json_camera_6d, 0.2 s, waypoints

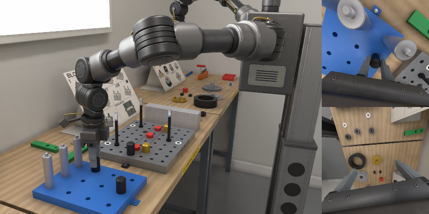R 87 -305 1563, -3 95 32, -97 -10 22, 110. L -206 169 918, -3 95 32, 7 -31 95, 28. Base. Camera 514, 3 -95 -32
{"right": {"position": [0.087, -0.305, 1.563], "rotation": [-0.245, 0.301, -0.922, -0.969, -0.102, 0.224], "gripper": 0.110}, "left": {"position": [-0.206, 0.169, 0.918], "rotation": [-0.997, -0.047, 0.060, 0.071, -0.315, 0.946], "gripper": 0.028}, "base": [0.000, 0.000, 0.000]}

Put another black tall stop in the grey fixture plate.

{"right": {"position": [0.087, -0.305, 1.564], "rotation": [-0.245, 0.301, -0.922, -0.969, -0.102, 0.224], "gripper": 0.110}, "left": {"position": [-0.205, 0.168, 0.918], "rotation": [-0.997, -0.047, 0.060, 0.072, -0.315, 0.946], "gripper": 0.016}, "base": [0.000, 0.000, 0.000]}
